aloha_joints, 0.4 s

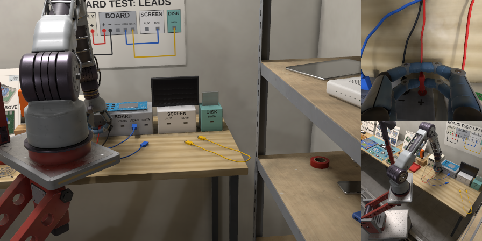R joints -48 54 101 -14 25 -77, 615 396 839, 8 -7 -99, -74 67 -10, 0, tips 18 -5 129, 18 5 129, -18 11 131, -18 -11 131. Torso joints 518. Base. Camera -303 -957 1437, 68 66 -33, 69 -72 -3
[-0.833, 0.945, 1.769, -0.248, 0.442, -1.345, 0.00, 0.018, -0.005, 0.129, 0.018, 0.005, 0.129, -0.018, 0.011, 0.131, -0.018, -0.011, 0.131, 0.518, 0.000, 0.000, 0.000]

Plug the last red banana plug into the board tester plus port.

[-0.832, 0.956, 1.740, -0.235, 0.458, -1.360, 0.00, 0.018, 0.009, 0.119, 0.018, -0.017, 0.112, -0.018, -0.016, 0.112, -0.018, 0.016, 0.112, 0.518, 0.000, 0.000, 0.000]
